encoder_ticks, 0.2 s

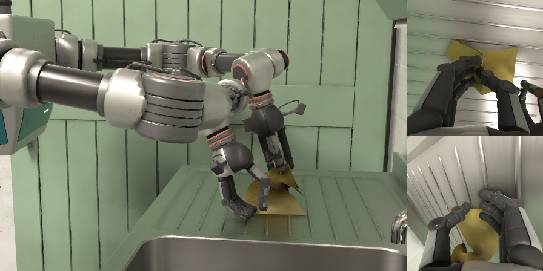R joints 80 22 -89 94 -128 91 94, 600 -90 23, 44 -19 -88, -82 31 -48, 14, tips 0 -17 145, 23 15 146, 0 15 147, -23 13 146. L joints 87 15 -86 70 -107 79 -44, 676 33 84, 31 -4 -95, -16 -99 -1, 0, tips 0 9 145, 23 1 144, 0 -9 148, -23 -1 146. Torso joints 709. Base. Camera 435 -1210 380, 5 98 -18, 100 -5 1
2963,2294,1037,3121,595,3084,3117,14,0,-17,145,23,15,146,0,15,147,-23,13,146,3035,2224,1065,2845,828,2945,1552,0,0,9,145,23,1,144,0,-9,148,-23,-1,146,709,0,0,2048

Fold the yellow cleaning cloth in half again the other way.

2963,2293,1035,3118,595,3083,3115,15,0,-17,145,23,15,147,0,16,147,-23,22,149,3005,2239,1092,2836,882,2886,1337,0,0,-2,140,23,0,144,0,1,144,-23,3,144,709,0,0,2048
